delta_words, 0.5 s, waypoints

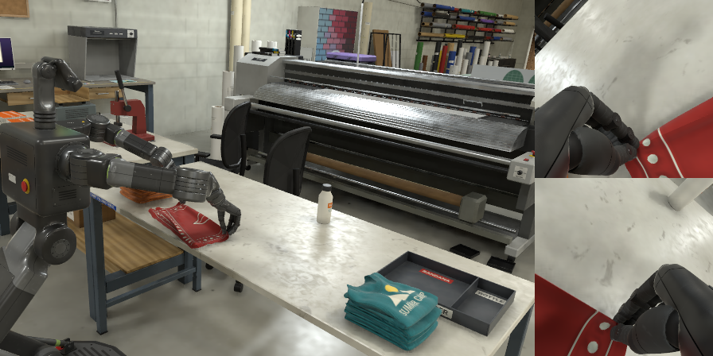R -108 746 1626, -4 100 -3, 83 5 56, 0, tips 14 38 126, 17 53 126, 5 51 127, -12 47 122, -28 49 109. L -319 746 1904, -4 100 -3, -74 -5 -67, 0, tips 15 -42 125, 22 -48 125, 5 -49 126, -13 -47 122, -28 -49 110. Base. Camera 778, 2 31 95, 100 -6 0

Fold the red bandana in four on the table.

R right 2 up 50 away 2 tipaway 1 ccw 3 tipright 1t505532486i502485494m500490495r500501500l500500500 L left 7 up 50 near 9 tipaway 1 ccw 1 tipright 1t503473488i497514493m500508495r500499500l500500500 B500500500
